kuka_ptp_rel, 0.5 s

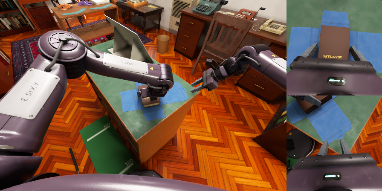R joints 84 51 -86 70 -68 25 -145, 608 -247 63, 12 56 -82, 98 -21 0, 40. L joints 100 3 -115 87 -73 -23 13, 571 5 30, 55 17 -82, 30 -95 0, 110. Torso joints 641. Base. Camera 140 -4 548, 62 6 -78, 9 -100 -1

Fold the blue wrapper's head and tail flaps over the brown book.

R: PTP_REL {A1 0.02, A2 -0.17, A3 -0.07, A4 -0.25, A5 -0.02, A6 0.06, A7 -0.07}
L: PTP_REL {A1 12.60, A2 -3.76, A3 -3.79, A4 8.75, A5 0.84, A6 10.48, A7 10.33}
